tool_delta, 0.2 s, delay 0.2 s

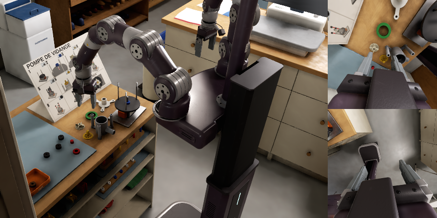R 246 849 1540, 0 100 0, 67 0 74, 94. L -288 1032 1315, 1 100 0, 99 -1 -17, 56. Base. Camera 1159, 4 62 78, 100 -6 0

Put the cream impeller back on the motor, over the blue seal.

R500499500 L477468565501501504500 B500500500
